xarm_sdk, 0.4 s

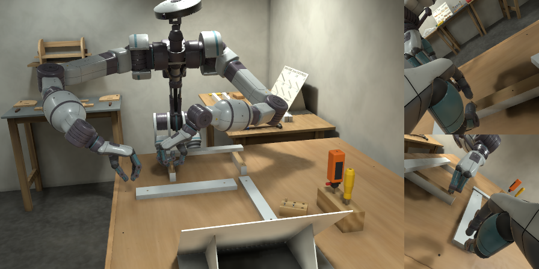R 739 -271 879, 0 20 -98, 0 98 20, 8, tips 22 44 154, 30 73 155, 6 72 154. L 630 -96 854, 2 -5 -100, -12 99 -5, 3, tips 24 -41 133, 28 -73 135, 8 -56 79. Base. Camera 2153 -198 1496, -94 15 -31, 16 99 -3
right.set_servo_cartesian([738.8, -270.9, 879.0, 168.7, 0.1, 179.8])
right.set_gripper_position(57)
right.move_thumb(21.5, 44.0, 153.6)
right.move_index(30.0, 72.6, 155.0)
right.move_middle(5.9, 72.2, 154.1)
left.set_servo_cartesian([630.1, -96.3, 853.7, -177.1, 1.1, -173.1])
left.set_gripper_position(21)
left.move_thumb(24.1, -40.9, 132.8)
left.move_index(27.7, -72.5, 135.2)
left.move_middle(8.5, -55.9, 79.3)
base.move(0.0, 0.0, 0.0)

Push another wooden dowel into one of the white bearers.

right.set_servo_cartesian([738.6, -270.7, 878.7, 168.7, 0.1, 179.8])
right.set_gripper_position(58)
right.move_thumb(21.4, 44.1, 153.7)
right.move_index(30.0, 72.7, 155.0)
right.move_middle(5.9, 71.6, 154.1)
left.set_servo_cartesian([630.1, -97.7, 863.5, -177.1, 1.0, -173.1])
left.set_gripper_position(35)
left.move_thumb(24.1, -39.9, 132.8)
left.move_index(26.8, -76.7, 135.3)
left.move_middle(8.5, -53.8, 91.6)
base.move(-0.1, -0.2, 0.0)
